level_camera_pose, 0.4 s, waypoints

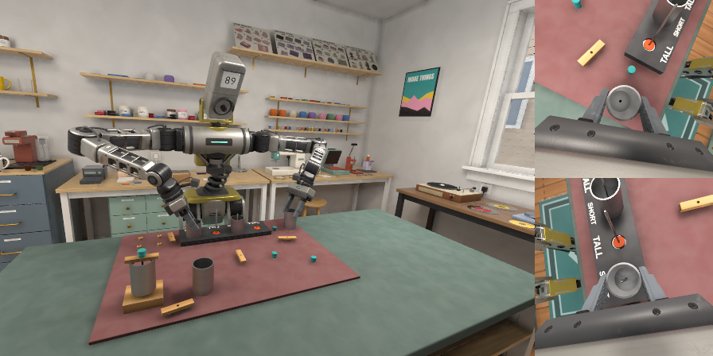R -237 362 803, 46 86 19, 38 0 -92, 51. L 115 354 950, -40 86 -31, -61 0 79, 51. Base. Camera 1269, 1 22 98, 100 -6 0
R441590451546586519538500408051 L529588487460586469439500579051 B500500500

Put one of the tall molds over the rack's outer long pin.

R441591451547586519538500408066 L529588487461587470439500579045 B500500501
